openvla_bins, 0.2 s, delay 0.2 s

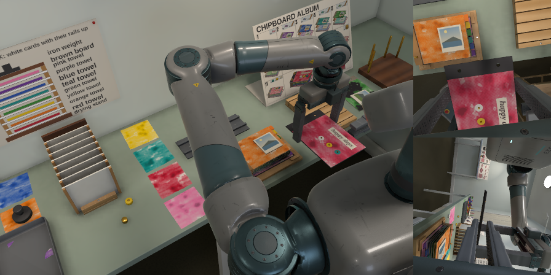R 415 -24 1061, -86 42 -31, -6 -67 -74, 16. L 308 -29 1069, 6 68 73, 86 -41 31, 125. Camera 966, -7 -68 -73

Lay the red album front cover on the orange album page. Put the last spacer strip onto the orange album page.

125 113 121 169 99 98 31 106 132 141 124 88 85 237
